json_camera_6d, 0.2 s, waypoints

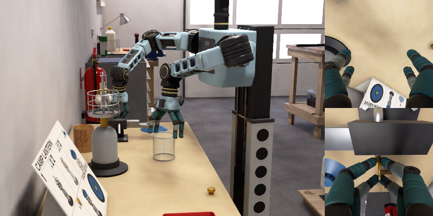R -211 42 2169, -5 92 39, -99 0 -11, 3, tips 18 -10 130, 19 9 131, -19 5 130, -19 -6 130. L 11 89 1643, -10 99 8, 79 13 -60, 99, tips 19 58 131, 19 -57 131, -19 -57 132, -19 57 131. Base. Camera 614, 0 -98 -22
{"right": {"position": [-0.211, 0.042, 2.169], "rotation": [0.103, 0.394, -0.913, -0.994, -0.003, -0.113], "gripper": 0.003, "thumb": [0.018, -0.010, 0.130], "index": [0.019, 0.009, 0.131], "middle": [-0.019, 0.005, 0.130], "ring": [-0.019, -0.006, 0.130]}, "left": {"position": [0.011, 0.089, 1.643], "rotation": [0.605, -0.006, 0.796, 0.789, 0.132, -0.600], "gripper": 0.099, "thumb": [0.019, 0.058, 0.131], "index": [0.019, -0.057, 0.131], "middle": [-0.019, -0.057, 0.132], "ring": [-0.019, 0.057, 0.131]}, "base": [0.000, 0.000, 0.000]}

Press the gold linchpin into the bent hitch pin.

{"right": {"position": [-0.211, 0.040, 2.168], "rotation": [0.101, 0.404, -0.909, -0.993, -0.007, -0.114], "gripper": 0.000, "thumb": [0.018, 0.004, 0.124], "index": [0.018, -0.014, 0.119], "middle": [-0.019, -0.013, 0.120], "ring": [-0.019, 0.012, 0.119]}, "left": {"position": [0.012, 0.089, 1.643], "rotation": [0.611, -0.004, 0.791, 0.784, 0.137, -0.605], "gripper": 0.098, "thumb": [0.019, 0.057, 0.131], "index": [0.019, -0.057, 0.131], "middle": [-0.019, -0.057, 0.132], "ring": [-0.019, 0.058, 0.131]}, "base": [0.001, 0.000, 0.001]}
